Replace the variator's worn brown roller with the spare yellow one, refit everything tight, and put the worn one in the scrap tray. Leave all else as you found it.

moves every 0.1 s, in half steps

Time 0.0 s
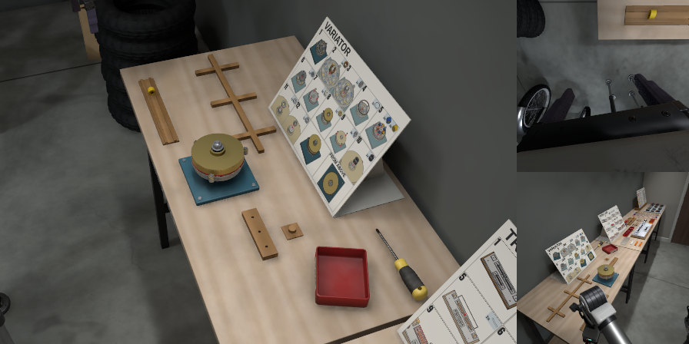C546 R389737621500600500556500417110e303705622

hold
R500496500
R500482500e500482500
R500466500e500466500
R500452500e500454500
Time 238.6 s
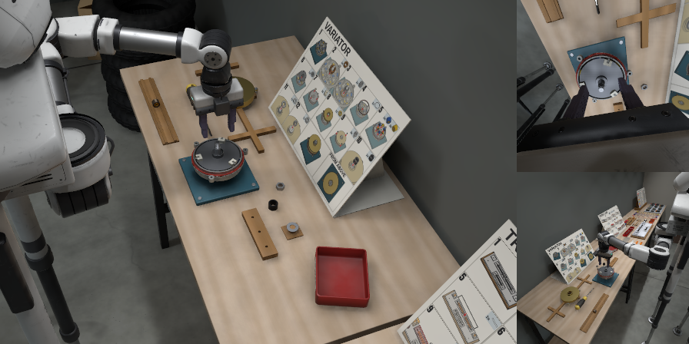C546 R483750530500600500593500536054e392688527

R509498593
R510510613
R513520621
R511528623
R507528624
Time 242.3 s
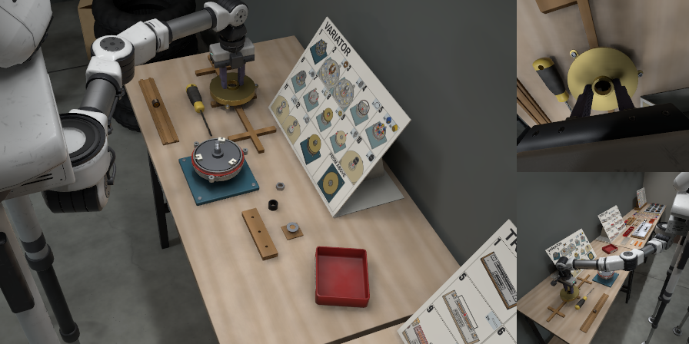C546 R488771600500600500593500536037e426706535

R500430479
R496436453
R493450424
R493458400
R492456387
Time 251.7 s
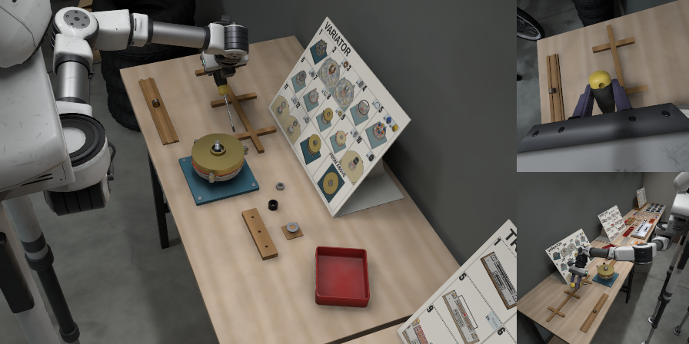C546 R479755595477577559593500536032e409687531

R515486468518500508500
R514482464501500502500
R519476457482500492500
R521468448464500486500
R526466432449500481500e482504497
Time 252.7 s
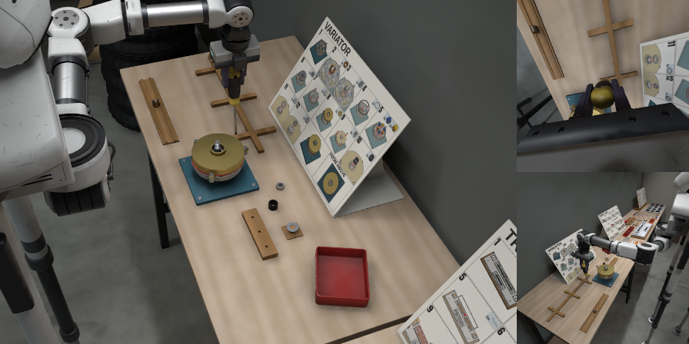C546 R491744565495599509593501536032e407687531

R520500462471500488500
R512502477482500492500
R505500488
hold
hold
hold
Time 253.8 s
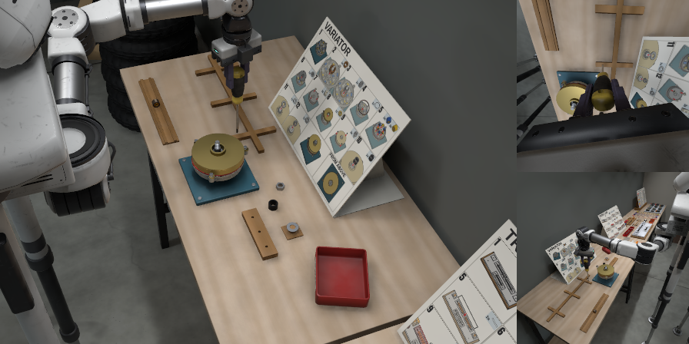C546 R493738559500600499576501565031e407686531

R504466480500400500500
R504464478500396500500
R503464476500394500500
R503466476500392500500
R505466475500392500500e501474492
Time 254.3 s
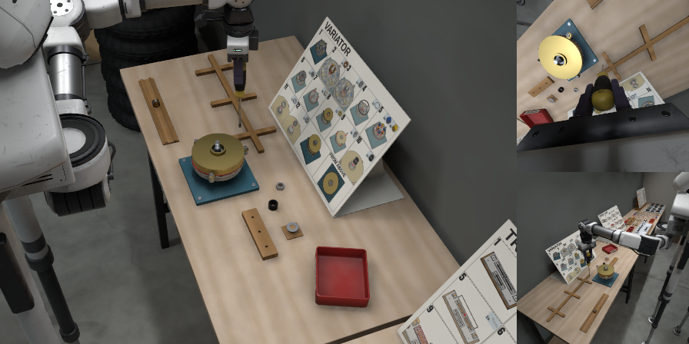C546 R494729553500600500489500599031e407676528

R505464475500392500500e502486496
R506464476498394501500e503484495
R504466478498394501500e505488496
R504468478500392500500e502482493
R506476473500392500500e503492497
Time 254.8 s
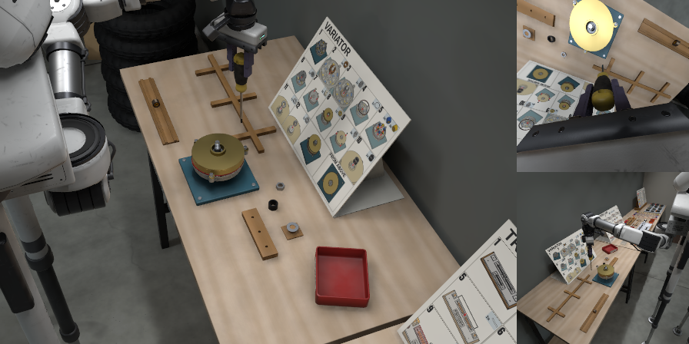C546 R495720547501600500411501546031e407671526

R508480469500394500500e505488496
R510488465500394500500e506500500
R511494464500392500500e507500502
R513498460498392501500e510506505
R513498460498394501500e508496501
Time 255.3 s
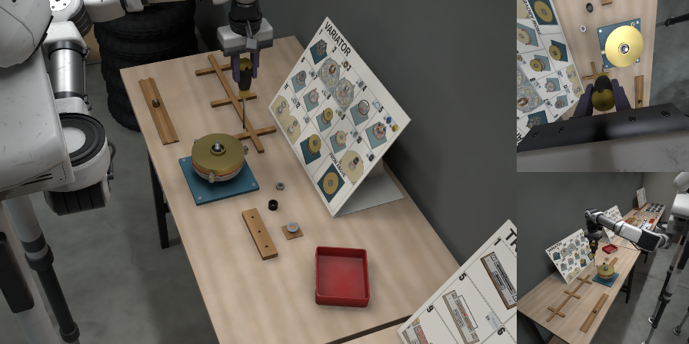C546 R498717537500600500412500452031e409671526

R508500461500404500500e507504502
R505500466500416500500e502498499
R503510473500436500500e500492497
R503518482498456501500
R502522490500478500500
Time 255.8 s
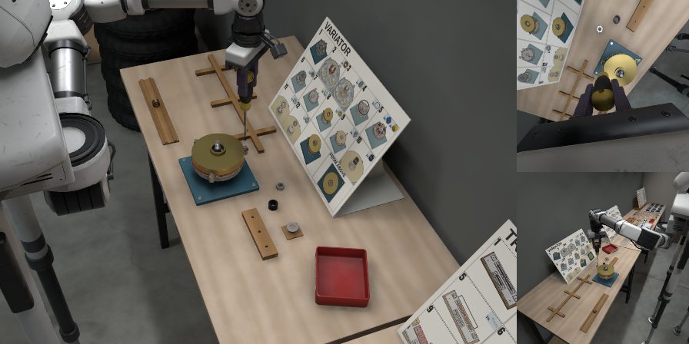C546 R499720530500600500455500411031e409670526

R502520499
R500516500
R500510500
R500508500
R501508502500498500500
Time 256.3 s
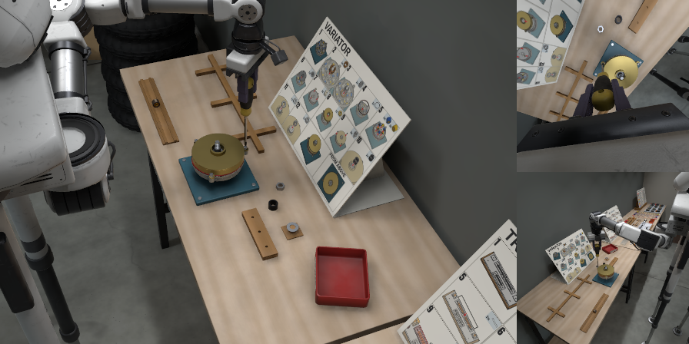C546 R499724530500600500456500410031e409671526

R500510500
R500508500
hold
hold
R498504501500550500500
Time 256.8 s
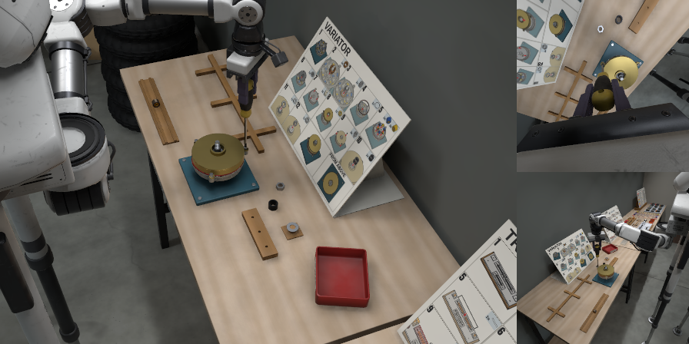C546 R499725530500600500453500412031e409671527

R498502501500598500500
R497504500500618500500
R498504501502618499500e502542514
R497504503502620499500
R497504503502620499500
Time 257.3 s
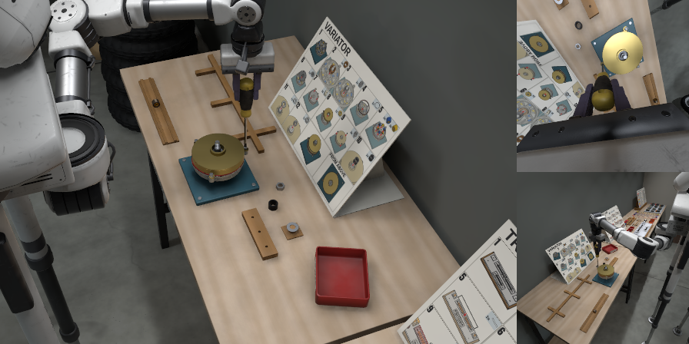C546 R498725530500600500400500499031e410680530

R497504503500620497500e495518504
R497504503500620497500e496508501
R498506504502620499500
R501506504502620499500e496498498
R501506504500620500500
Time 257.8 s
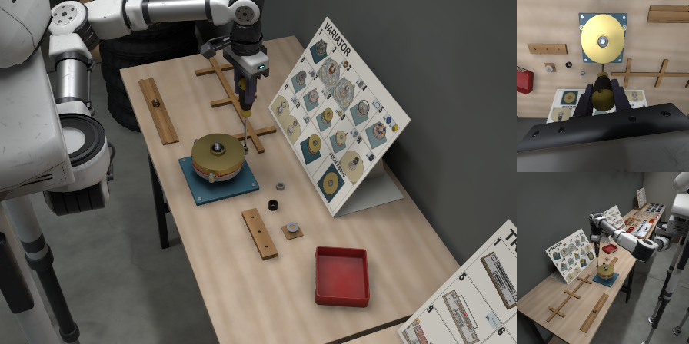C546 R498725530499600500452500588031e410683531

R501506504499620498500e496498498
R503506503499620498500e497500500
R503506503499618498500
R504506502499620498500e497500500
R504506502499620498500
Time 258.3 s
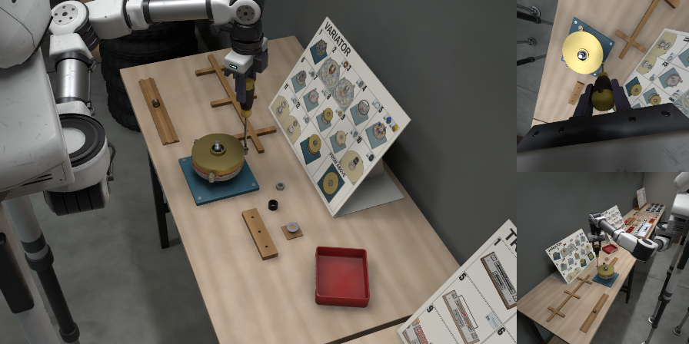C546 R498725531499600500556501583031e410683531

R503506500499620498500e500500500
R504506499499620498500e497500500
R504506499499620498500
R504506499500620500500e501506502
R504506499498620501500e500498500
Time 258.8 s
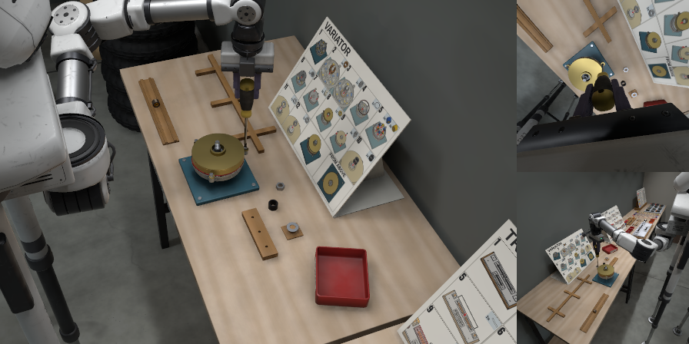C546 R499725531499600501599501489031e410683531

R503504497497620500500
R500504497500620500500e500500500
R500504497500620500500e499496498
R500504497498620501500
R500502497498612501500
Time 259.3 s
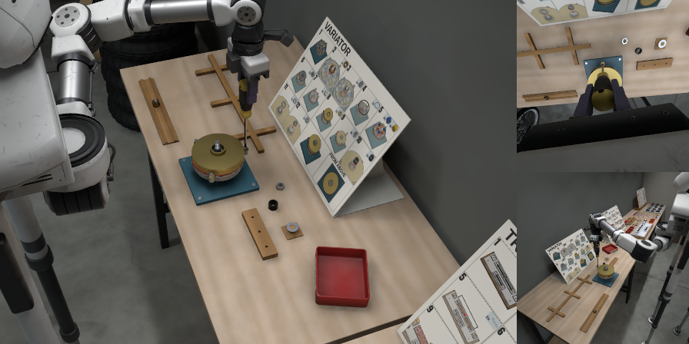C546 R500725530500600501546500411031e411684531

R500492500498572501500
R500480500500520500500
R500482503500456500500
R500492503500408500500
R498500504500386500500e490462488
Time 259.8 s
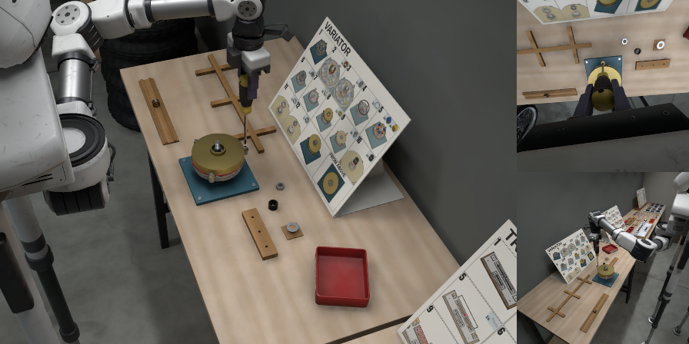C546 R500722531500600500557500418031e411683531

R500500503500382500500
R500500503500380500500
R498500501500380500500e496480493
R498498501500382500500
R497498500500382500500
